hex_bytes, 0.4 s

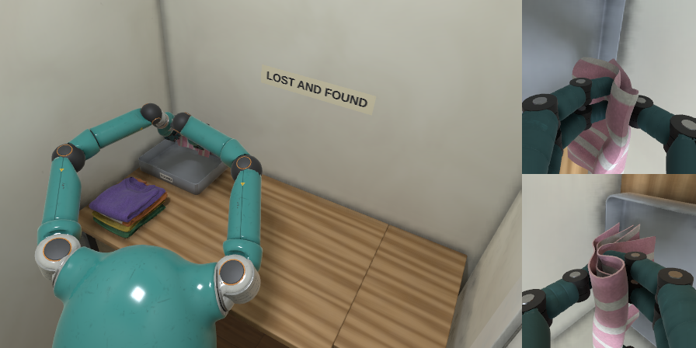R -181 887 1298, 20 72 66, -28 69 -67, 0, tips 0 -13 143, 12 2 144, -12 3 145. L -297 886 1348, 20 72 66, 28 -69 67, 0, tips 0 11 143, 12 -3 143, -12 -3 143. Base. Camera 1885, 2 63 78, 100 -4 0

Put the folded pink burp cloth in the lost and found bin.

7CD79F98887D81E821FFF80080080080080080080080080084288C9967877EB813FFF800800800800800800800800800800800800
